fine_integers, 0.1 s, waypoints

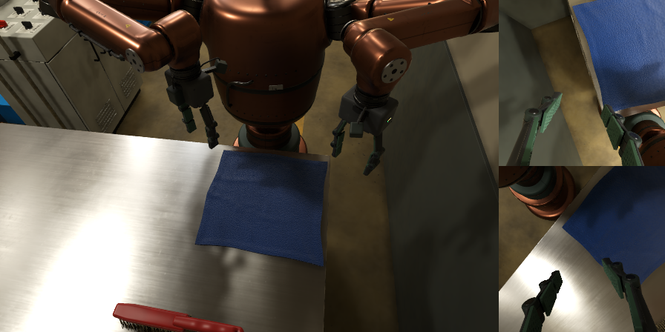R 500 -96 177, 0 0 -100, 55 84 0, 75. L 521 285 161, 0 1 -100, -55 -84 -1, 74. Camera 1038 165 759, -60 -16 -78, -18 98 -6
50030,-9583,17653,8941,30064,-23,7467,52067,28452,16141,-30024,8924,-38,7415

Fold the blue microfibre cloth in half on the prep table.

47280,-7273,14324,12929,28619,88,4574,48775,25061,13207,-28657,12940,19,4522
